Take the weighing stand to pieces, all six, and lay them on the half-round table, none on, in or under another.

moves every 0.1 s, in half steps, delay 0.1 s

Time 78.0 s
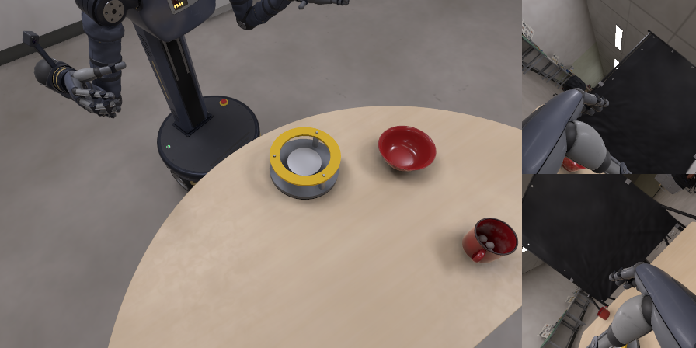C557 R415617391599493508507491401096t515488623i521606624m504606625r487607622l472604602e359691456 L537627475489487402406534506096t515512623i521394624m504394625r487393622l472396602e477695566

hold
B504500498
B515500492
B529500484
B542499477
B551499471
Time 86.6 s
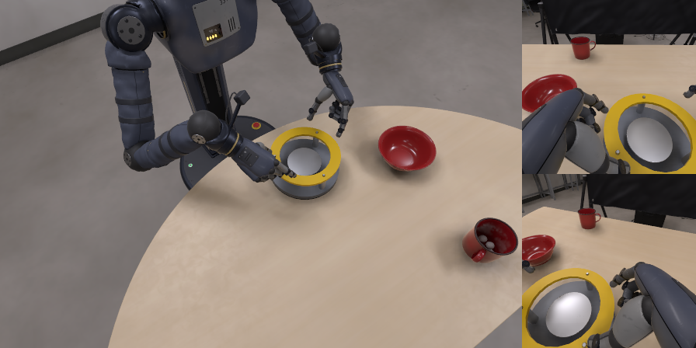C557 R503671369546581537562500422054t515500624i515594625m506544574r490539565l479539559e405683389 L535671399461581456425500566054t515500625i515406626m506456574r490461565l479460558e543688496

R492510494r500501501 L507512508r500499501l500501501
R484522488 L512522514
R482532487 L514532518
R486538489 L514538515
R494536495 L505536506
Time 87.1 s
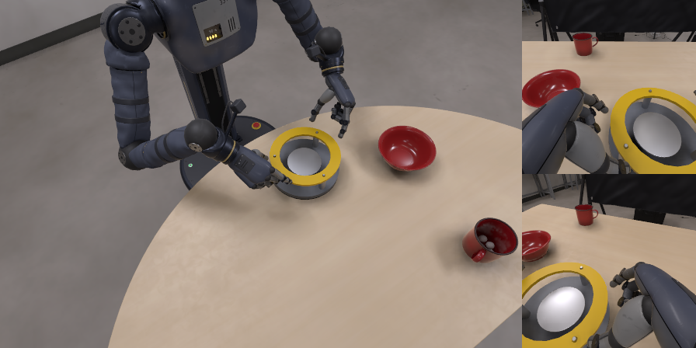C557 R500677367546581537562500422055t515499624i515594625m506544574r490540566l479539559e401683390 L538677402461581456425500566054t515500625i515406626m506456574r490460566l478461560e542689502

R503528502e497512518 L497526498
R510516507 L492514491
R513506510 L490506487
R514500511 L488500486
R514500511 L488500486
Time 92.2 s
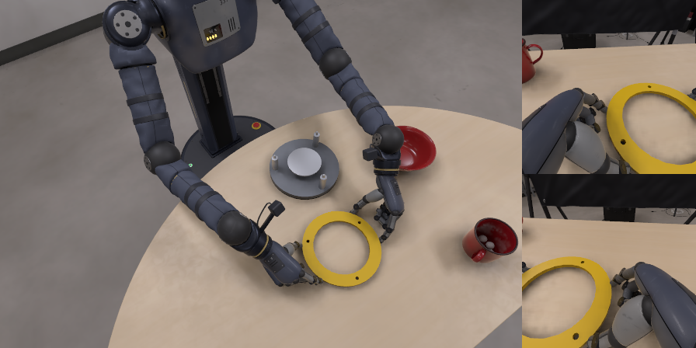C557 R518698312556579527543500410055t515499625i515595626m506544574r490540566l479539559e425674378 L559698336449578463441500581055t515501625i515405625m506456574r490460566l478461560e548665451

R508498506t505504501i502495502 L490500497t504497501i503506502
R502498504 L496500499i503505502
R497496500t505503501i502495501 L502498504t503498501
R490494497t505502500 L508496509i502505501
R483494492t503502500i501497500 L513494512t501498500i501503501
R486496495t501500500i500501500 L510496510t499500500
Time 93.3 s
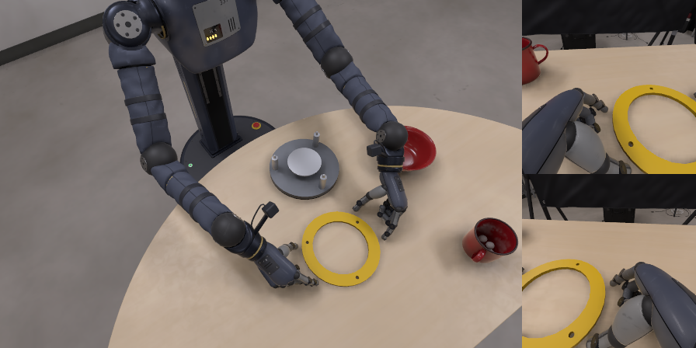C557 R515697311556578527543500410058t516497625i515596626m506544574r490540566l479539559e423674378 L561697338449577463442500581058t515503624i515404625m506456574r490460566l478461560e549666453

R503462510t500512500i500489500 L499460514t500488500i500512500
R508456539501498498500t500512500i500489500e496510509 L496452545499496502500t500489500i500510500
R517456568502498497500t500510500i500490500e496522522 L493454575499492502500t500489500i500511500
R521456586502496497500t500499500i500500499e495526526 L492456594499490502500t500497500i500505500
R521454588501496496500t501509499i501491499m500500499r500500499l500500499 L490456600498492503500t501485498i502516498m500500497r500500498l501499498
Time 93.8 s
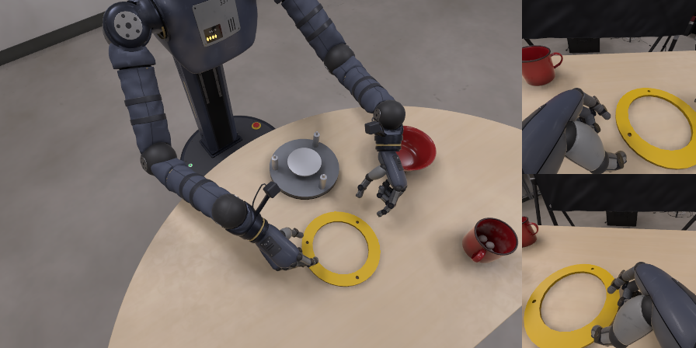C557 R518687321557577528544500410034t515513625i515580626m506544574r490540566l479539559e422675379 L560687350450577461438500579032t515486625i515421626m506456574r490460566l478461560e553670462

R521456588502496497500t500501500i500496500m500499500r499500500l500500501 L490460600498494503500t500498500i500502500m499500500r500501500l501500500
R521458588502496497500t500503500m500499500 L490462600499494502500i500502500m500500501r500500501
R523460590502496497500t500507499i500494499l501500500e512516524 L490464603500492503500t500504501i499495501l500500501
R521466591502496497500t501519496i502482496m500500497r500500497l501500497e517518528 L490464603499492504500i499498500
R521474588504496495500t500502500i500498500m500501500r501500500l501500500e516518529 L490468603499494504500
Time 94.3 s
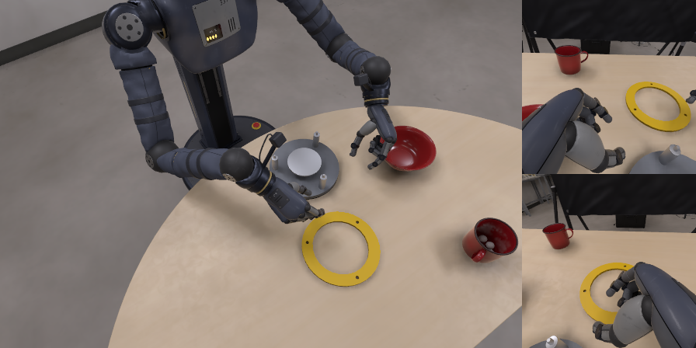C557 R524676345559575531547500412022t516520624i516572625m506543574r489540566l479539559e422681385 L558676377452576455432501573027t515483625i515425626m506457574r490460566l479461560e557677486

R520486583502496497500t499494501i499508501l500500501 L489472604500494503500
R516496565502496497500i499511502e500508513 L489476604499492502500
R512504544e488500499 L489482604499492502500
R506504522501498498500e489498494 L488488602498492503500
L491494596499494504500
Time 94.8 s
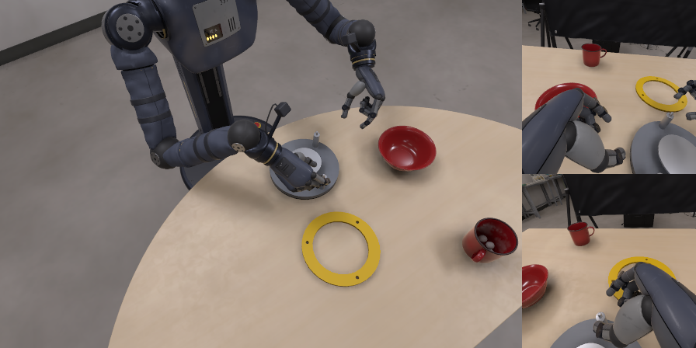C557 R528674363560573533549500413026t515518624i515575625m506544574r490540566l479539560e423684390 L555670404455574450427501568027t515483625i515425625m506456574r490460566l479461560e557678511

L493502575500494503500
L496504552
L498504526499498502500
hold
hold
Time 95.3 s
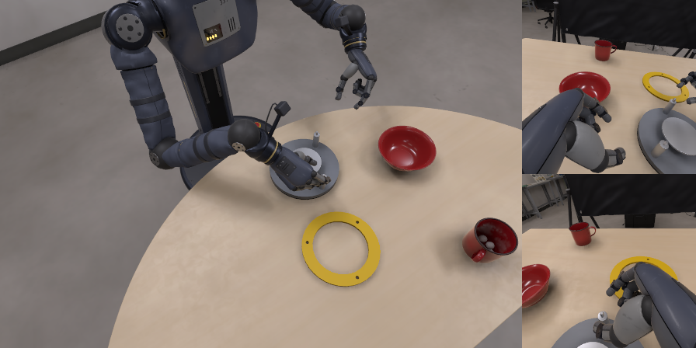C557 R528674363560573534549500413027t515518624i515576625m506544574r490540566l479539560e423684390 L554670419456573448424500565027t515483625i515425625m506456574r490460566l479461560e553675531

hold
R506518505t500504500i499496500
R514536508t500505500
R512544507t500505500i500495500
R506542505t500504500i500495500
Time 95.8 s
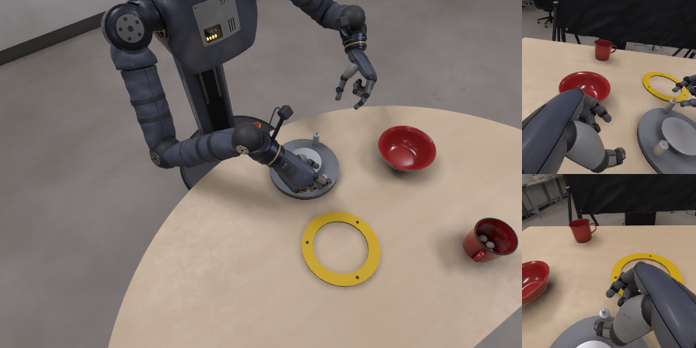C557 R530678364560573534549500413021t515522624i515572625m506544574r490540566l479539560e423684391 L554670419456573448424500565027t515483625i515425625m506456574r490460566l479461560e552675531

R502538501t500503500i500495500
R500530500t500503500i500495500
R500518500t500504500i500495500
Rt500504500i500495500
Rt500504500i500494500
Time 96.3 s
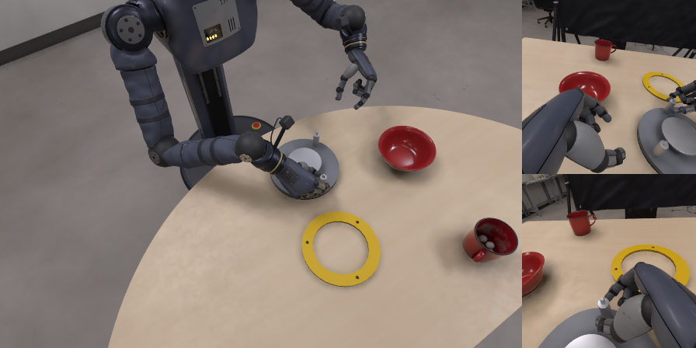C557 R530686364560573534549500413012t515527624i515565626m506544574r490540566l479539560e420686394 L554670419456573448424500565027t515483625i515425625m506456574r490460566l479461560e552675531

Rt500504500i501494500
Rt500504500i501494500
Rt500500499i500498500
Rt500506498i501493497m500500499r500500499l500500499
Rt501512496i502487495m500500497r500500497l501500497
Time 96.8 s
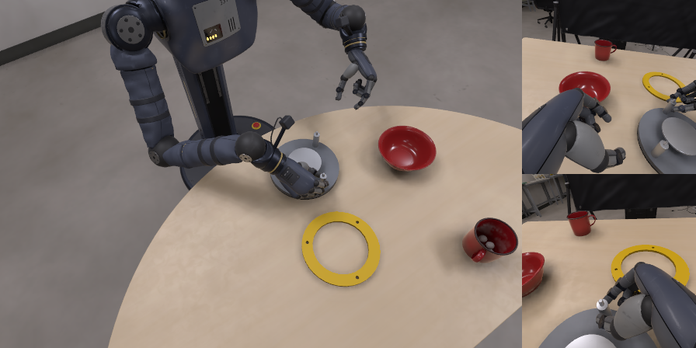C557 R530686364560573534549500413007t515530624i516560626m506544574r490540566l479539560e420686394 L554670419456573448424500565027t515483625i515425625m506456574r490460566l479461560e552675531

Rt502516495i503485494
R500498500m500500497r500500497l501501497
R500492500t502515496i502486495m500500497r500500497e506502505
R500486500m500500497l500500498
R500478500m500500497r499500497l500500498
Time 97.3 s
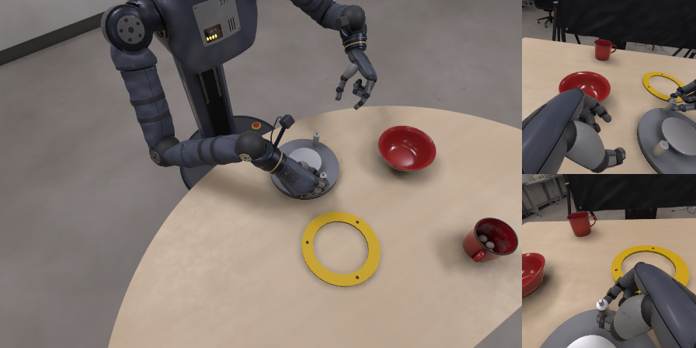C557 R531685364560573534549500413005t515531624i516558625m506544569r491540561l479540555e421686394 L554670419456573448424500565027t515483625i515425625m506456574r490460566l479461560e552675531

R498470499
R498464499m500500497r500501497l500501498
R500464500
R500476500m500500497r500501498l500501498
hold
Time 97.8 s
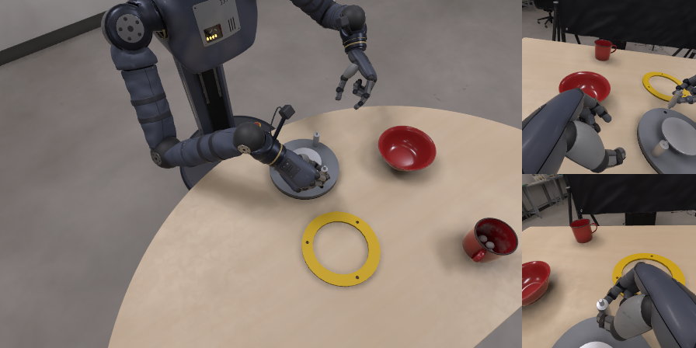C557 R531677364560573534549500413005t515531624i516559625m506544565r490541558l479541552e423684391 L554670419456573448424500565027t515483625i515425625m506456574r490460566l479461560e552675531

hold
Rm500501498r500501499l500501499
L498500499
R499500492494498505500 L492502484
R498502479489496512500 L482506467
R498504463482492517500 L466508449
R496504452478490519500e509472464 L446508442
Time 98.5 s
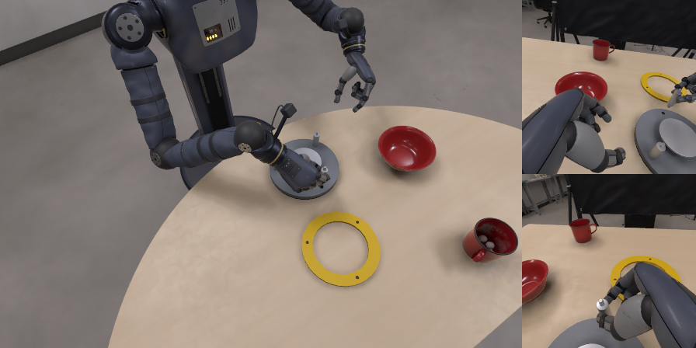C557 R530677362556576531551498414006t515531624i516559625m507545562r490542556l478542551e424682389 L552670415456573448424500565027t515483625i515425625m506456574r490460566l479461560e553677527

R493504442476490522500 L433506449
R493506437475490524500 L428508463
R493506432472490524500 L440510480
R496506429472488524500 L458508493
R495506426475488524500e498440446 L480504500
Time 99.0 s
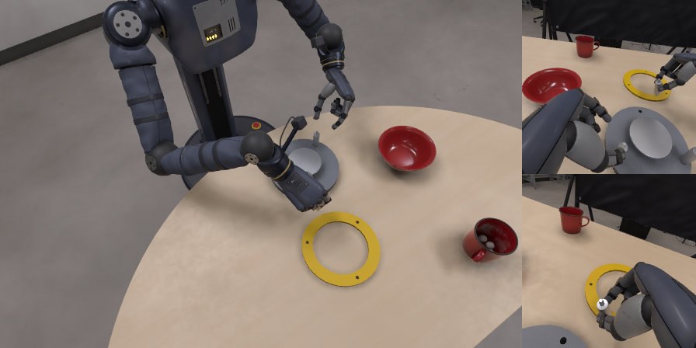C557 R528679346536592517560491420006t515531624i516559625m507545562r490542556l478542551e426673378 L536673404456573448424500565027t515483625i515425625m506456574r490460566l479461560e547685511

R494508425475490524500e490430440 L494502501
R491510423473490522500e493428447
R492510424473490522500e500432457
R492510424473490522500e505434464
R493512427473490522500e510438470
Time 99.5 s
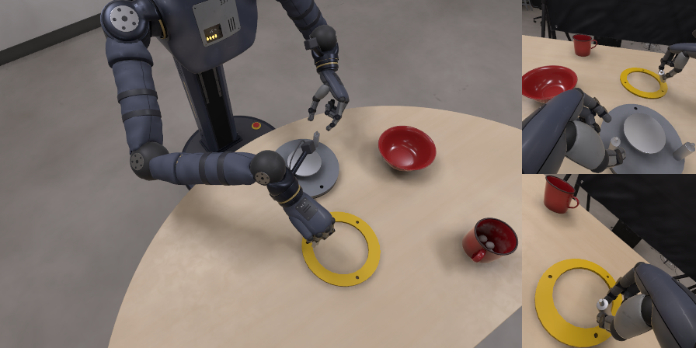C557 R525682325514599496570487430006t515531624i516559625m507545562r490542556l478542551e425656364 L533674404456573448424500565027t515483625i515425625m506456574r490460566l479461560e545686511

R493514427473488522500e515442476
R493514430474488525500e520444483
R494514435474490525500e524448488
R496514439473490522500e528458493
R495518444473490522500e528468499
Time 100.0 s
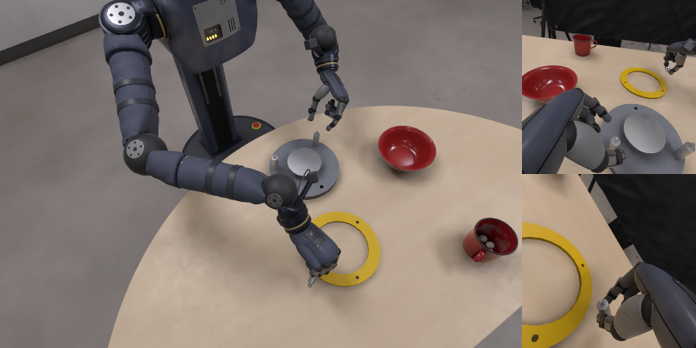C557 R522686305493596473580489441006t515531624i516559625m507545562r490542556l478542551e430640358 L533674404456573448424500565027t515483625i515425625m506456574r490460566l479461560e545686511

R496520449473488522500e532474501
R497520458473488522500e532480504
R497520465473490522500e532484507
R498522473473490522500e534490508
R498522479475490524500e532494511
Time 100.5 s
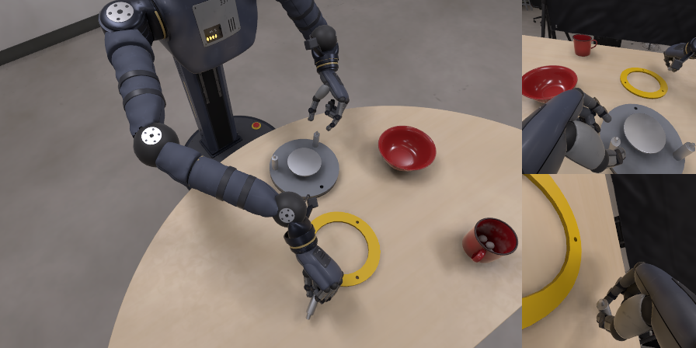C557 R520691291478583449587494451006t515531624i516559625m507545562r490542556l478542551e439633359 L533674404456573448424500565027t515483625i515425625m506456574r490460566l479461560e545686511

R500522487477490520500e527496510
R501520496484492515500e521496508
R500520500491496508500e517500508
R500522500e511502508
hold
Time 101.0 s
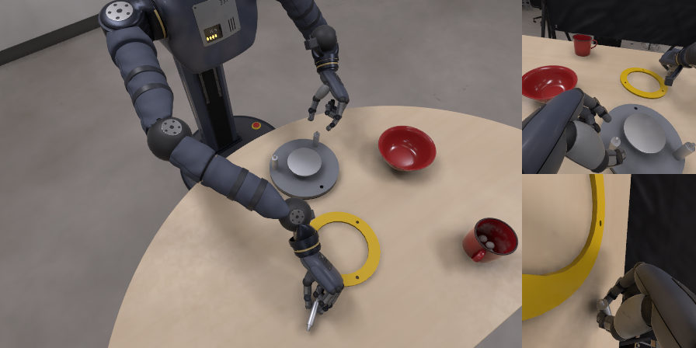C557 R520696287470569434591500459006t515531624i516559625m507545562r490542556l478542551e446632361 L533674404456573448424500565027t515483625i515425625m506456574r490460566l479461560e545686511

R500504500
hold
hold
Rt502511497i502489496r500501500 L495518494t499494500i500504500
R500500500t501504499i501496499 L490536487i500505500
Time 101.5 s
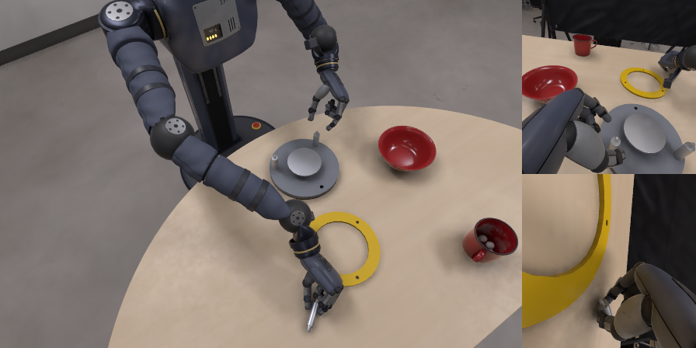C557 R520698287470569434591500459006t515531624i516559625m507545562r490542556l478542551e447632362 L533674404456573448424500565027t515482625i515425625m506456574r490460566l479461560e545686511

Rt500499500i500501500r500499500e503490500 L490544487t500494500i500505500
Rt500498500i500502500r500499500 L493540492t500494500i500505500e488504516
R500498500t500497500i499503500 L498538499t500494500i500505500
R500494500t500496500i499504500e503488500 L502530501t500494500i500505500
R500478500t500488500i499513500m500499505r500500503l500498504e501470496 L500518500t500495500i500505500
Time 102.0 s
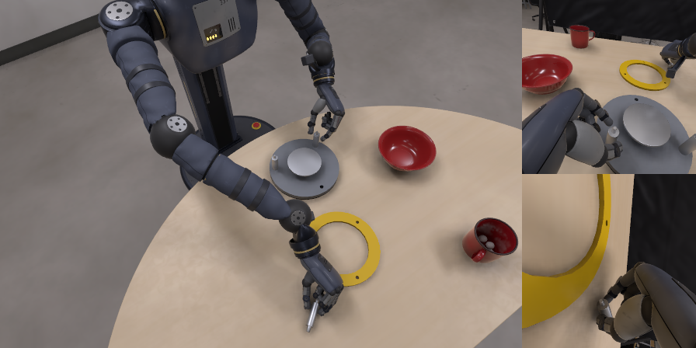C557 R520698287470569434591500459011t515528624i515562626m507545562r490542556l478542551e447631362 L531685402456573448424500565012t515472625i515433626m506456574r490460566l479461560e541688514

R500456500t500490500i500513500m500499504r500499503l500499503 Lt500495500i500506500
R498434499t500494500m500499507r500499507l501498506 Lt500494500i501506500
R498422499m500500506l500500503 Lt500494500i501506500
R500430500m500500506l500500503 Lt500495498i500505498m500500499r500500499
R499450502500500500500m500500504r499500502l500500502 Lt501489496i502511496m500500497r500500497l500500498
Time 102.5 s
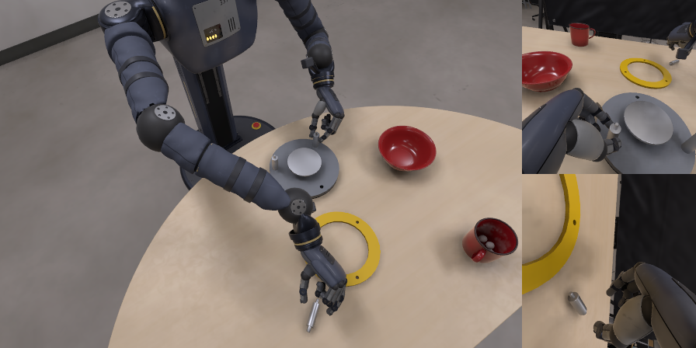C557 R520683287470569434591500459027t515518624i515576626m507544571r491541563l478540557e445621359 L531686402456573448424500565005t515467626i515438626m506456574r490460566l479461560e540688516

R500474500r500500502l501499503 Lt502484494i503516494
R500492500r500500502l500500501 Lt502483494m500500497r500500497l501500497
Rl500500501 Li502516494m500500497r500500497
Lm500500497r500500497l501499498
R500500500l501499501 L499492502m500500497r500500497l500500498
